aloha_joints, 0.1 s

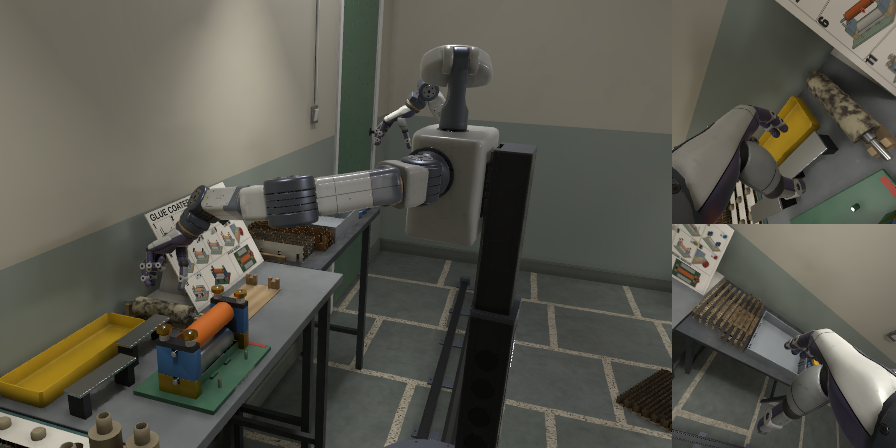R joints 2 71 52 130 87 -112 26, 340 -422 395, 0 0 -100, 100 0 0, 96, tips 15 -12 123, 21 106 124, 4 106 125, -13 107 122, -28 104 102. L joints 92 65 -106 92 54 -59 39, 605 457 153, -8 33 -94, -100 -7 7, 71, tips 15 -4 125, 24 -90 125, 6 -90 125, -10 -40 66, -21 -39 59. Torso joints 777. Base. Camera -241 1412 701, 37 -88 -30, -91 -40 4
[1.601, 1.132, -1.845, 1.610, 0.935, -1.026, 0.675, 0.74, 0.015, -0.004, 0.125, 0.024, -0.090, 0.125, 0.006, -0.090, 0.125, -0.010, -0.040, 0.066, -0.021, -0.039, 0.059, 0.042, 1.235, 0.900, 2.271, 1.525, -1.951, 0.458, 1.00, 0.015, -0.012, 0.123, 0.021, 0.106, 0.124, 0.004, 0.106, 0.125, -0.013, 0.107, 0.122, -0.028, 0.104, 0.102, 0.777, 0.000, 0.000, 0.000]

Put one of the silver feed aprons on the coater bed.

[1.558, 1.152, -1.811, 1.471, 1.102, -0.868, 0.550, 0.74, 0.015, -0.004, 0.125, 0.024, -0.090, 0.125, 0.006, -0.090, 0.125, -0.010, -0.040, 0.065, -0.021, -0.039, 0.059, 0.043, 1.236, 0.900, 2.272, 1.526, -1.951, 0.459, 1.00, 0.015, -0.012, 0.123, 0.021, 0.106, 0.124, 0.004, 0.106, 0.125, -0.013, 0.107, 0.122, -0.028, 0.104, 0.102, 0.777, 0.000, 0.000, 0.000]
